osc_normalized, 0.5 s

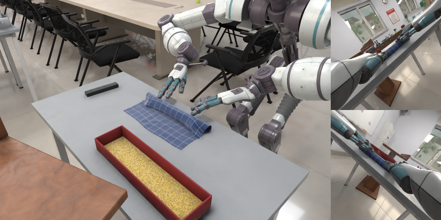R 610 -171 757, 36 14 -92, 85 34 39, 35, tips 73 128 92, 38 177 120, 7 190 126. L 599 71 757, 35 -14 -93, -86 35 -38, 35, tips 72 -128 92, 37 -178 119, 6 -189 124. Base. Camera 1303 580 1363, -54 -64 -55, -76 65 -2

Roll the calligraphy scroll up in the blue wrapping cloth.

[0.137, 0.002, 0.001, 0.005, 0.003, 0.002, 0.44, 0.000, 0.000, 0.000, 0.000, 0.000, 0.000, -0.006, 0.000, -0.001, 0.139, -0.005, 0.005, 0.000, 0.000, 0.000, 0.41, 0.000, 0.000, 0.000, 0.000, 0.000, 0.000, 0.000, -0.007, 0.003, 0.000, 0.000, 0.000]
